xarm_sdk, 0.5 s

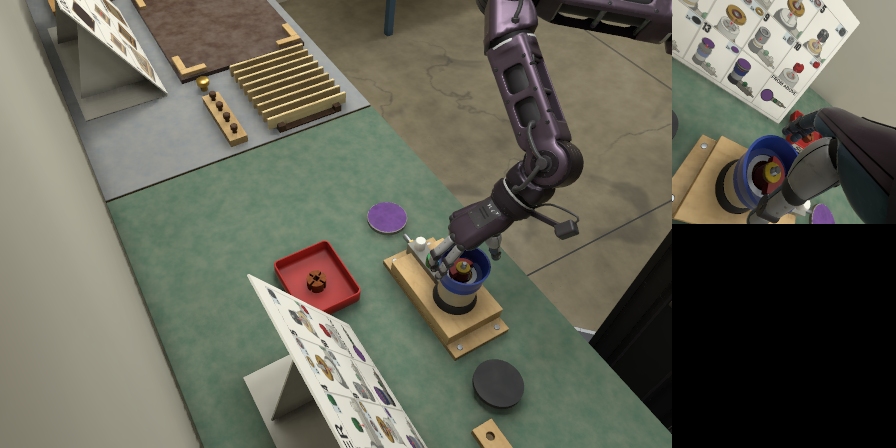R 448 -185 142, -2 -1 -100, 97 -23 -1, 81, tips 13 -9 104, 20 88 105, 5 89 106, -9 36 49, -18 34 45. Base. Camera 871 156 861, -31 -55 -78, -87 49 0
arm.set_servo_cartesian([447.7, -184.8, 142.0, -179.2, 0.9, 76.6])
arm.set_gripper_position(850)
arm.move_thumb(12.6, -9.4, 103.6)
arm.move_index(20.4, 87.5, 104.6)
arm.move_middle(4.8, 88.6, 105.6)
arm.move_ring(-8.5, 35.6, 49.1)
arm.move_little(-18.4, 34.3, 44.7)
base.move(0.0, 0.0, 0.0)

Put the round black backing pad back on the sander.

arm.set_servo_cartesian([454.5, -145.9, 159.2, -179.2, 0.9, 95.6])
arm.move_thumb(12.5, -10.0, 103.5)
arm.move_index(20.3, 88.2, 104.8)
arm.move_middle(4.8, 89.2, 105.5)
arm.move_ring(-8.4, 34.0, 54.5)
arm.move_little(-18.2, 33.3, 48.7)
base.move(0.1, -0.1, 0.0)
